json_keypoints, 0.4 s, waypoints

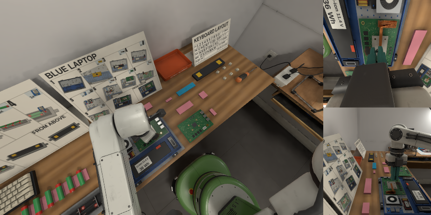R 591 178 77, 0 0 -100, 98 20 0, 7. Base. Head -35 68. Camera 489 163 569, 31 -22 -93, -57 -82 0
{"arm": {"points": [590.8, 177.9, 196.9, 577.3, 175.5, 76.9, 604.1, 181.1, 76.9]}, "base": [0.0, 0.0, 0.000], "head": [-0.610, 1.185]}

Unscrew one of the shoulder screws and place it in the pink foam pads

{"arm": {"points": [623.7, 83.6, 203.3, 613.9, 87.3, 83.4, 632.3, 79.5, 83.3]}, "base": [0.2, 0.0, 0.000]}
